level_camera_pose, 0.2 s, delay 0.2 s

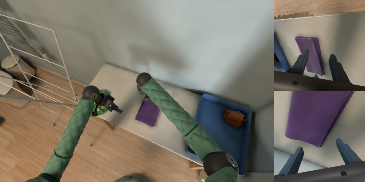R 6 856 465, 9 98 18, -97 13 -22, 75. L -181 810 328, 52 85 -9, -60 43 68, 47. Base. Camera 953, -7 87 49, 100 8 0
R502714366509598518403513478075 L455702332552585491440543568047 B500500500

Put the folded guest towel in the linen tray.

R503714362493598517410501456083 L452701329543590496441532574052
